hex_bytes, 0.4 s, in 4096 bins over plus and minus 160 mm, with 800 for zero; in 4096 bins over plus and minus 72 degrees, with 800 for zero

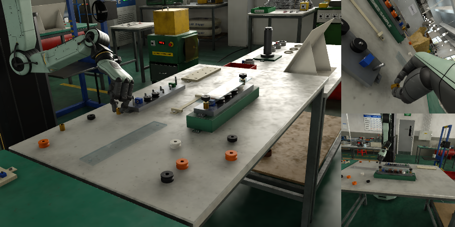R -204 401 1090, -15 94 -31, 77 -9 -63, 0, tips 18 42 148, 22 70 149, 8 53 81, -14 49 72. Base. Camera 435, -2 37 93, 100 6 0

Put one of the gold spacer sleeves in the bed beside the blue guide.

7B48166FF800800800FFF80E7F88048008008008018087C97FF8147CF800800800
